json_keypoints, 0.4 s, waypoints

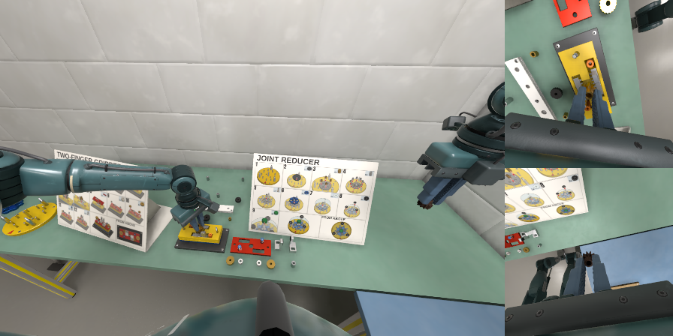R 391 -349 327, -1 -1 -100, 0 -100 1, 13. L 428 219 92, 0 0 -100, -86 52 0, 12. Base. Head 5 38. Camera 115 8 597, 78 7 -62, 9 -100 0
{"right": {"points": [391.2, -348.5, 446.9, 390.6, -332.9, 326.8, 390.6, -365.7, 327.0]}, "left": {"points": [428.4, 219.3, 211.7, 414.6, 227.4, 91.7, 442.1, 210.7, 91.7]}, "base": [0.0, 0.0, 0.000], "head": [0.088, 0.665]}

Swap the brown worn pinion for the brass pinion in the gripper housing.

{"right": {"points": [391.2, -348.6, 447.1, 390.6, -339.4, 327.0, 390.6, -359.4, 327.1]}, "left": {"points": [428.5, 219.2, 202.4, 419.9, 224.2, 82.4, 437.2, 213.7, 82.4]}, "base": [-0.1, 0.0, 0.000]}
